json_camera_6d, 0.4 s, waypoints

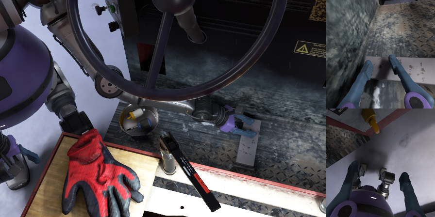R -408 164 1035, 6 55 84, -87 43 -22, 100. L 311 69 1339, 87 32 38, -2 78 -62, 41. Camera 1217, -5 -55 -84
{"right": {"position": [-0.408, 0.164, 1.035], "rotation": [0.482, 0.717, -0.503, -0.874, 0.432, -0.220], "gripper": 0.100}, "left": {"position": [0.311, 0.069, 1.339], "rotation": [0.497, -0.530, -0.686, -0.020, 0.784, -0.620], "gripper": 0.041}}

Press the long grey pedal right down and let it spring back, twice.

{"right": {"position": [-0.406, 0.164, 1.035], "rotation": [0.482, 0.719, -0.501, -0.875, 0.430, -0.224], "gripper": 0.100}, "left": {"position": [0.304, 0.069, 1.335], "rotation": [0.552, -0.536, -0.638, -0.006, 0.763, -0.646], "gripper": 0.042}}
